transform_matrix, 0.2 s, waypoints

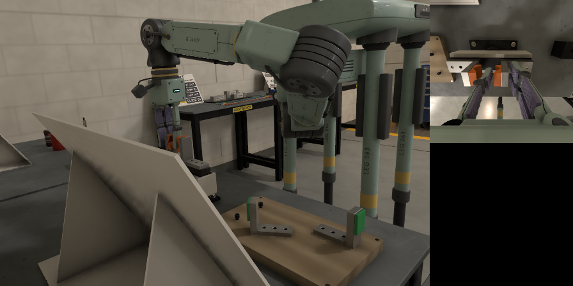R 570 -128 148, 0 0 -100, 4 -100 0, 34. Base. Camera 934 523 315, -59 -77 -24, -78 62 -7
matrix: 0.999 0.041 -0.003 0.570 0.041 -0.999 -0.003 -0.128 -0.003 0.003 -1.000 0.148; gripper: 0.034
base: 0.000 0.000 0.000

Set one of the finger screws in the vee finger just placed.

matrix: 0.999 0.039 -0.002 0.570 0.039 -0.999 -0.002 -0.129 -0.002 0.002 -1.000 0.189
